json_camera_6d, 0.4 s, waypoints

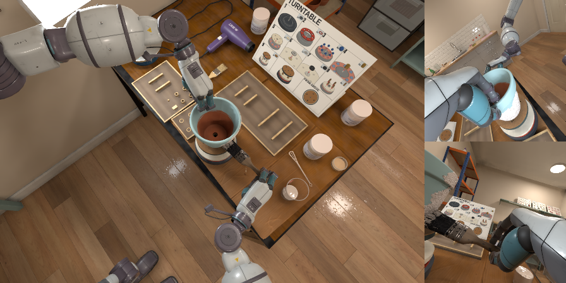R 174 126 840, 32 -37 87, 63 -61 -49, 14, tips 21 42 152, 33 76 153, 8 76 153. L -36 -124 788, 10 44 89, -61 -68 40, 0, tips 21 -46 152, 33 -65 154, 10 -66 153. Base. Camera 1695, -1 -34 -94
{"right": {"position": [0.174, 0.126, 0.840], "rotation": [-0.707, -0.706, -0.039, 0.631, -0.605, -0.485], "gripper": 0.014, "thumb": [0.021, 0.042, 0.152], "index": [0.033, 0.076, 0.153], "middle": [0.008, 0.076, 0.153]}, "left": {"position": [-0.036, -0.124, 0.788], "rotation": [-0.786, 0.584, -0.201, -0.610, -0.683, 0.401], "gripper": 0.000, "thumb": [0.021, -0.046, 0.152], "index": [0.033, -0.065, 0.154], "middle": [0.010, -0.066, 0.153]}, "base": [0.000, 0.000, 0.000]}

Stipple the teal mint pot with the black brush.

{"right": {"position": [0.185, 0.136, 0.839], "rotation": [-0.709, -0.704, -0.044, 0.632, -0.605, -0.485], "gripper": 0.000, "thumb": [0.025, 0.065, 0.144], "index": [0.032, 0.066, 0.151], "middle": [0.008, 0.065, 0.149]}, "left": {"position": [-0.036, -0.120, 0.787], "rotation": [-0.760, 0.615, -0.213, -0.643, -0.658, 0.393], "gripper": 0.000, "thumb": [0.024, -0.074, 0.140], "index": [0.030, -0.054, 0.149], "middle": [0.007, -0.054, 0.146]}, "base": [0.000, 0.000, 0.000]}
